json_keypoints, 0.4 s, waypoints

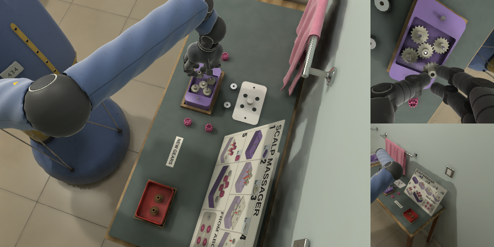R 642 292 104, -19 4 -98, -82 -55 13, 3, tips 0 -14 176, 15 15 179, -15 8 177. Camera 942 -239 1114, -23 30 -93, 87 48 -5
{"arm": {"points": [664.6, 286.9, 222.0, 651.1, 298.6, 102.8, 632.4, 286.0, 105.8], "thumb": [0.0, -14.0, 176.5], "index": [15.2, 14.5, 179.2], "middle": [-15.2, 8.0, 176.8]}}

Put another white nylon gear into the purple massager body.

{"arm": {"points": [663.7, 287.1, 217.1, 649.5, 298.5, 98.1, 633.0, 287.4, 100.7], "thumb": [0.0, -10.0, 175.5], "index": [15.2, 5.5, 176.2], "middle": [-15.2, 8.0, 176.1]}}
